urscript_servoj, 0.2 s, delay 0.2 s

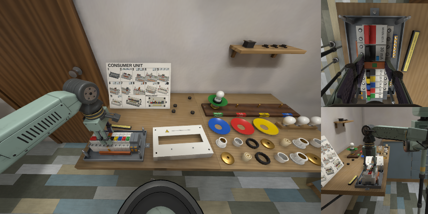R joints -105 105 75 124 69 93 69, 516 240 87, 1 0 -100, 100 -1 1, 44. Torso joints 580. Base. Head 0 42. Camera 240 0 516, 74 0 -67, 0 -100 0
servoj([-1.8352, 1.8359, 1.3131, 2.1705, 1.2099, 1.6199, 1.1981])
rq_move(161)
set_torso([0.580])
set_base([0.000, 0.000, 0.0000])
set_head([0.0014, 0.7337])

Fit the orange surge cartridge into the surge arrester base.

servoj([-1.8345, 1.8382, 1.3091, 2.1668, 1.2055, 1.6232, 1.1996])
rq_move(140)
set_base([0.000, 0.000, -0.0001])
